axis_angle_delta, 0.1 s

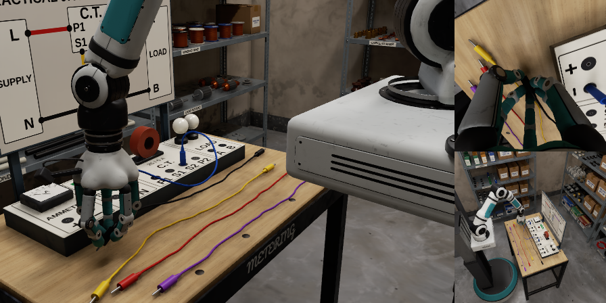R 478 272 848, -2 7 -100, 35 -94 -7, 26, tips 0 -30 147, 11 -3 148, 10 12 147, -10 13 147, -13 -4 147. Base. Camera -137 677 1267, 61 -71 -36, -76 -65 -1

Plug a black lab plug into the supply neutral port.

position: 0.2 -0.4 0.5; gripper: 1.0; thumb: 0.0 0.8 -0.3; index: -1.3 0.4 -0.7; middle: -0.7 -0.8 -0.6; ring: 0.8 -1.0 -0.6; little: 1.0 0.3 -0.6
